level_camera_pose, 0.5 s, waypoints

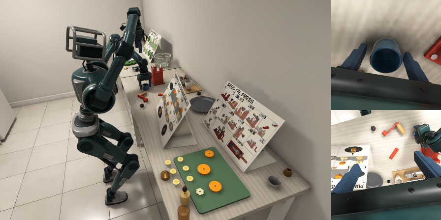R -194 379 1312, 0 100 0, -31 0 95, 110. L -205 763 1512, 0 100 0, 84 0 55, 76. Base. Camera 785, -3 55 83, 100 5 0
R451595578500600500469500595110 L449691628500600500584500555076 B500500500

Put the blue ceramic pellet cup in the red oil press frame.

L448691628500600500584500554060 B499500500
